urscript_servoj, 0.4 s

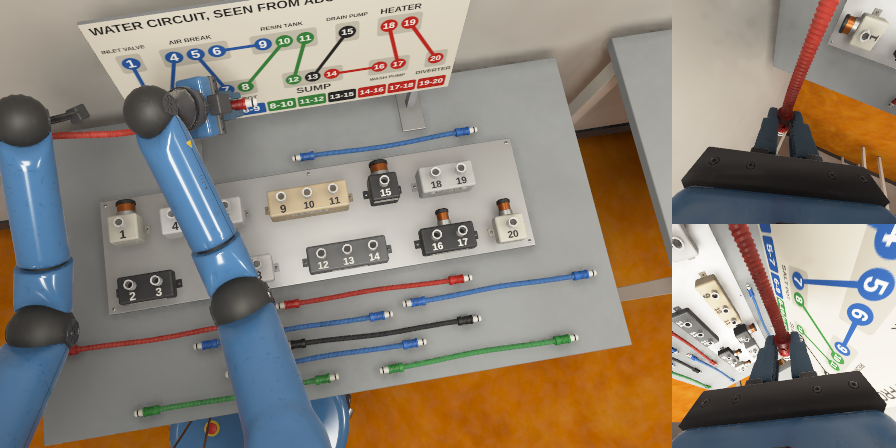R joints -15 45 75 -31 -103 97, 715 -156 402, 35 -42 -83, 93 2 38, 20. L joints -10 46 75 -29 -106 93, 709 216 401, 27 43 -86, -95 -2 -31, 20. Torso joints 822. Base. Camera 270 -269 1361, 21 -4 -98, -16 -99 0
servoj([-0.2686, 0.7934, 1.3086, -0.5407, -1.8012, 1.6959]) # right
rq_move(201) # right
servoj([-0.1677, 0.7991, 1.3141, -0.5088, -1.8545, 1.6181]) # left
rq_move(201) # left
set_torso([0.822])
set_base([0.000, 0.000, 0.0000])

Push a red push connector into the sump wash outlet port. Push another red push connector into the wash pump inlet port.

servoj([-0.2633, 0.7908, 1.3150, -0.5365, -1.8019, 1.6917]) # right
rq_move(255) # right
servoj([-0.1733, 0.8010, 1.3130, -0.5128, -1.8570, 1.6209]) # left
rq_move(254) # left
set_base([0.000, -0.040, 0.0003])
